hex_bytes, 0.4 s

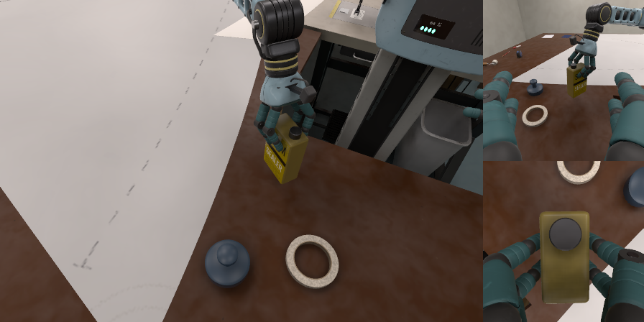R 109 441 394, 18 92 -35, -89 0 -45, 38, tips 19 -26 130, 19 28 131, -19 28 131, -19 -26 131. L 391 302 290, -98 13 15, 16 5 99, 112, tips 19 66 131, 19 -66 131, -19 -66 131, -19 66 131. Camera 1363, 3 80 60, 100 -4 0

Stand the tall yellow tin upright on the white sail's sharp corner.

48BAB26386947FDB74CB4800800800800800800800800800800800800802804803800800800000800800800800800800800800800800800800
